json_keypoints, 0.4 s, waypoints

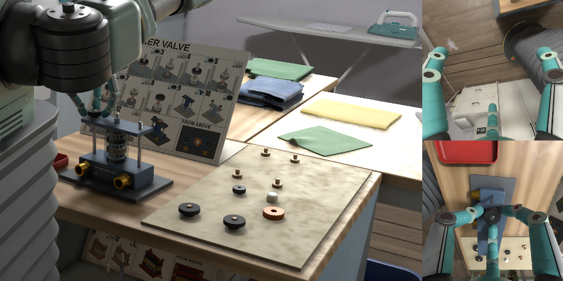R 541 -81 1019, 0 0 -100, 68 -74 0, 36, tips 0 -26 147, 22 13 147, -22 13 147. L 360 276 1176, 0 0 -100, 0 -100 0, 142, tips 0 82 147, 71 -41 147, -71 -41 147. Base. Camera -762 -519 1429, 94 12 -33, 15 -99 7
{"right": {"points": [541.4, -80.4, 1138.8, 522.6, -60.4, 1018.7, 560.2, -101.3, 1018.9], "thumb": [0.0, -25.9, 146.7], "index": [22.2, 13.3, 146.6], "middle": [-22.2, 12.7, 146.5]}, "left": {"points": [360.3, 276.3, 1295.6, 360.1, 195.0, 1175.7, 360.0, 357.1, 1175.5], "thumb": [0.0, 82.0, 146.6], "index": [71.1, -41.0, 146.5], "middle": [-71.1, -41.0, 146.5]}, "base": [0.0, 0.0, 0.000]}

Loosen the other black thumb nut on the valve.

{"right": {"points": [541.5, -80.6, 1138.4, 547.6, -54.2, 1018.3, 534.9, -108.3, 1018.6], "thumb": [0.0, -25.2, 146.8], "index": [22.6, 13.4, 146.7], "middle": [-22.0, 12.7, 146.4]}, "left": {"points": [360.2, 276.4, 1295.6, 359.9, 195.1, 1175.7, 359.9, 357.2, 1175.5]}, "base": [0.1, 0.2, 0.000]}
